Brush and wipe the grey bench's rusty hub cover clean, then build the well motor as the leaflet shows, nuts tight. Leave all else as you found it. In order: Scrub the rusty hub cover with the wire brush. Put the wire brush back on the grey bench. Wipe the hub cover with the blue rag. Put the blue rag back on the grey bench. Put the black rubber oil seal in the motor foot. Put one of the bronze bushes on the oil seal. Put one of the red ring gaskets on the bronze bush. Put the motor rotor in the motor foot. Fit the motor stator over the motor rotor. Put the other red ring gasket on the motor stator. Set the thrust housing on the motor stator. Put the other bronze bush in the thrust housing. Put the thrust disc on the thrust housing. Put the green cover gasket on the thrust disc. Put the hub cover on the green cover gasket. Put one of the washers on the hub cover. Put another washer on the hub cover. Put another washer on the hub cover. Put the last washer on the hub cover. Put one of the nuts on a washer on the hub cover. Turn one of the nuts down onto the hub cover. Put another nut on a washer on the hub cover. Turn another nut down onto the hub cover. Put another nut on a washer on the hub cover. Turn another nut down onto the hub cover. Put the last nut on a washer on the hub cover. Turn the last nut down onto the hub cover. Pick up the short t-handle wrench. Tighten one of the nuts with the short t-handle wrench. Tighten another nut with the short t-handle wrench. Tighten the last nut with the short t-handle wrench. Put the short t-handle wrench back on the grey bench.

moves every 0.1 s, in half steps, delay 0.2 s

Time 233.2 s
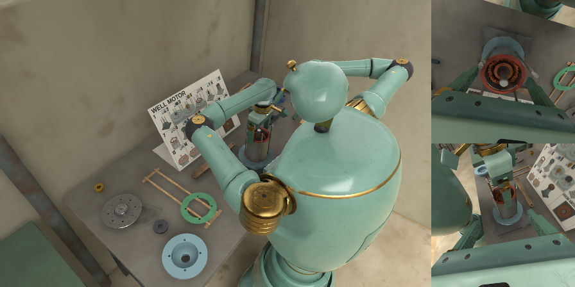C545 R571678479439558446434499575100e673637484 L546691459501600500436501423104e492642412

L496424495500502500500e500452493
L487432488500506500497
L464456469498516499500
L439476451500526500497
L424494437500534500500e426516446
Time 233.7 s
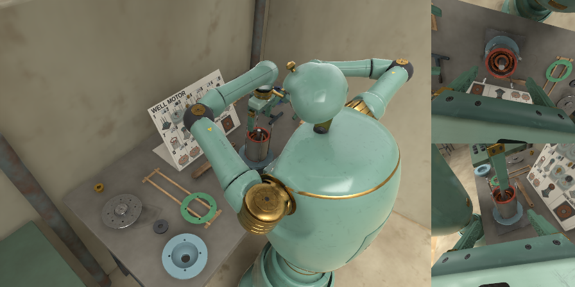C545 R572678479439558446434499575100e673638484 L543674456502600500432501427104e489631409

L419502434498536499497e425526440
R498498499498500503500 L419506434497538500500e430528437
R496494495496498505500 L422510433499538502497e436528431
R495490494492498507500 L425516430499536502500e440534426
R491488491490496510500 L426524429499536502497e443542422
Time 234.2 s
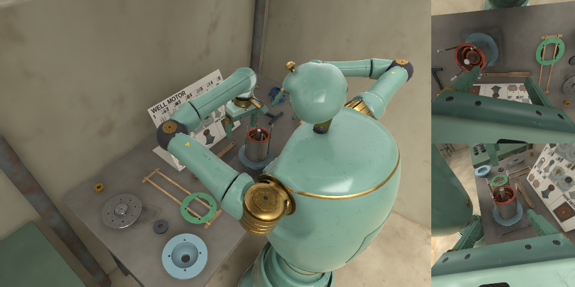C545 R571678478438556445433499575100e673638484 L523674440502600500412502452094e470636393

R491488491489496512500 L426534429497536500500e450550419
R490488493488496513500 L427538430497536500497
R491488491489496512500 L430538427497534500500e461538405
R491488491489496512500 L430540427499534502497
R491488491489496512500 L430540427499534502500
